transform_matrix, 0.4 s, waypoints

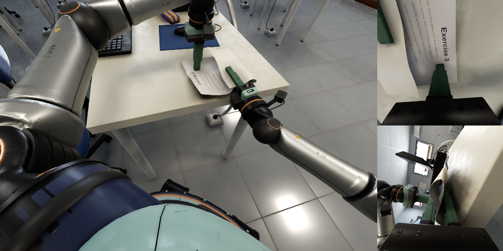R 530 125 769, 70 71 1, 12 -11 -99, 14. L 530 242 753, 0 3 -100, -70 72 2, 0. Camera 101 35 1083, 49 27 -83, 49 -87 0
right matrix: 0.700 0.119 0.704 0.530 -0.696 -0.110 0.710 0.125 0.162 -0.987 0.006 0.769; gripper: 0.014
left matrix: -0.716 -0.698 -0.002 0.530 -0.698 0.715 0.026 0.242 -0.017 0.020 -1.000 0.753; gripper: 0.000

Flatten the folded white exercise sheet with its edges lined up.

right matrix: 0.703 0.095 0.705 0.523 -0.699 -0.086 0.710 0.133 0.128 -0.992 0.006 0.767
left matrix: -0.716 -0.698 -0.004 0.530 -0.698 0.716 0.026 0.243 -0.015 0.022 -1.000 0.750
